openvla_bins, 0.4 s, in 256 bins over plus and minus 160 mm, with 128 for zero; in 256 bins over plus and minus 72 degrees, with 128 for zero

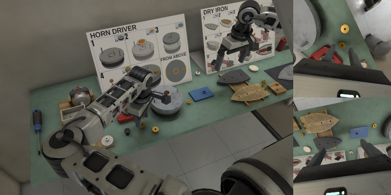R 332 -137 825, 1 67 74, -90 32 -28, 110. L -18 82 770, 1 67 74, -44 67 -60, 43. Base. Camera 677, -1 -67 -74

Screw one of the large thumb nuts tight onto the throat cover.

128 128 128 128 128 128 255 128 143 143 128 128 128 99 128 128 128
